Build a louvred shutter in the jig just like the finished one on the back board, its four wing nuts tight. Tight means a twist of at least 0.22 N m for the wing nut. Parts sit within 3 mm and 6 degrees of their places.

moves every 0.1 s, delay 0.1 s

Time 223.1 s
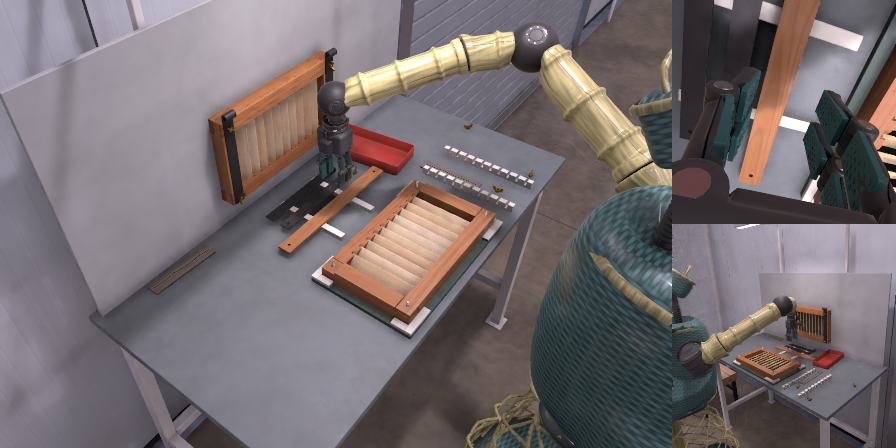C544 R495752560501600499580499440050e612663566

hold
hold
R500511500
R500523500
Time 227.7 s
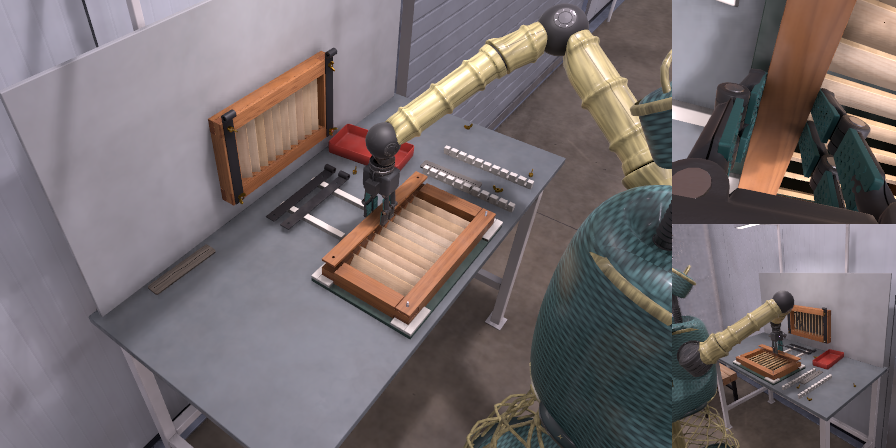C544 R525766536500600500580500440040e628654571

R500504500
R500504500
hold
hold
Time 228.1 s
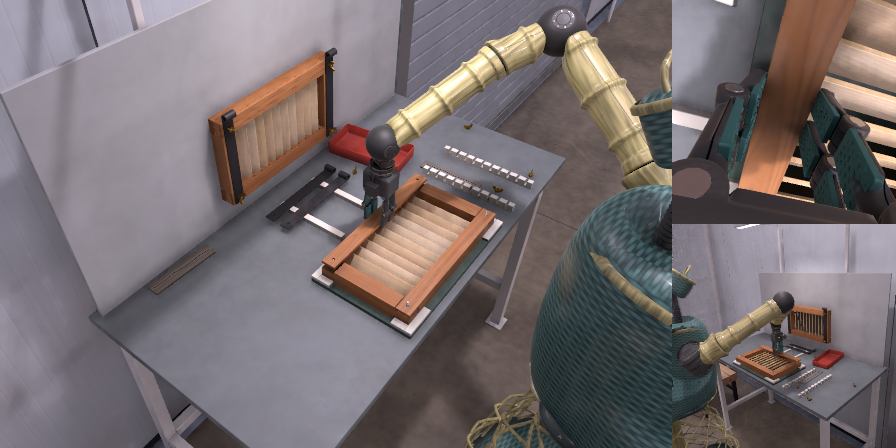C544 R525767536500600500580500440040e627655571

R500499499
hold
R500500500
R499502500
R499505501
R499506500
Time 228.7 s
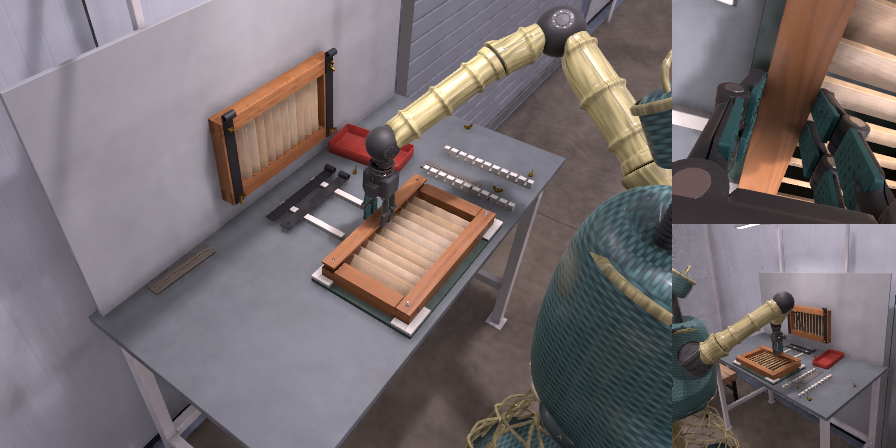C544 R525769536500600500580500440040e626655571

R500506500
R500506500
R500505499
R500503499
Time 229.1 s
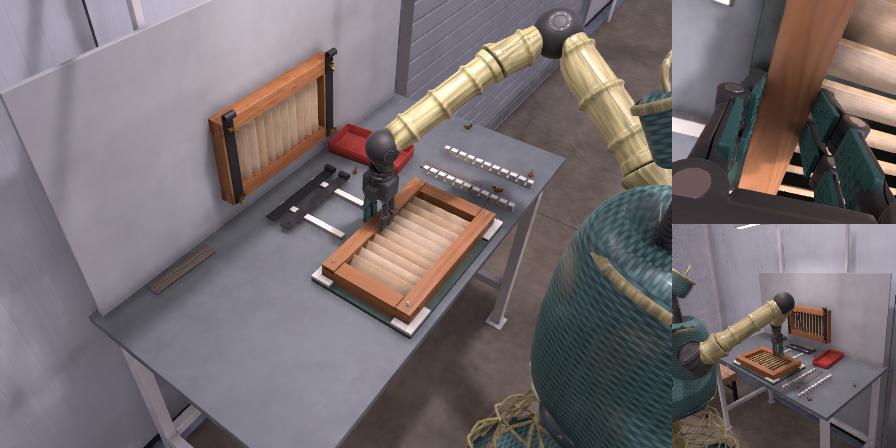C544 R525771536500600500580500440040e626656571

hold
hold
R500500500500500500510
hold
hold
